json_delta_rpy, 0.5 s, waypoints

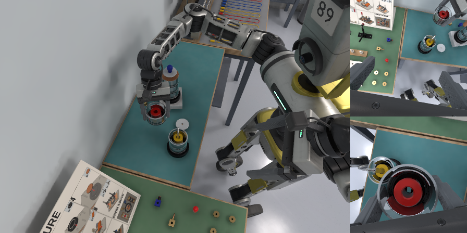R 489 -115 205, 3 37 -93, 100 -7 0, 75. L 291 170 426, 50 -32 -80, -54 -84 0, 110. Base. Camera 511 325 867, -11 -53 -84, -98 21 -1

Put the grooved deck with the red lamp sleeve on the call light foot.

{"right": {"position": {"x": -68.6, "y": 55.4, "z": -5.1}, "rotation": {"roll": 0.0, "pitch": 0.0, "yaw": 1.2}, "grip": 0.58}, "left": {"rotation": {"roll": 0.1, "pitch": 0.1, "yaw": 0.1}}, "base": {"forward": -0.1, "left": 0.0, "turn_left": 0.0}}
